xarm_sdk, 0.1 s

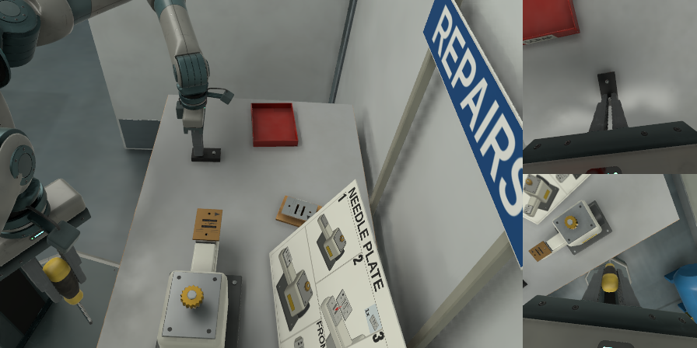R 397 -138 292, 0 0 -100, -42 -91 0, 29. L 370 411 29, 0 0 -100, 29 -96 0, 8. Base. Camera 724 -343 870, -15 64 -75, 96 27 4
right.set_servo_cartesian([396.5, -137.8, 291.7, 179.9, 0.0, -25.1])
right.set_gripper_position(191)
left.set_servo_cartesian([370.0, 410.8, 28.8, 180.0, 0.0, 16.8])
left.set_gripper_position(54)
base.move(0.0, 0.0, 0.0)

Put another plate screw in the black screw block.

right.set_servo_cartesian([396.5, -137.8, 291.9, 179.9, 0.0, -25.1])
right.set_gripper_position(0)
left.set_servo_cartesian([370.8, 411.6, 26.7, 180.0, 0.0, 16.8])
left.set_gripper_position(36)
base.move(0.1, 0.0, 0.0)
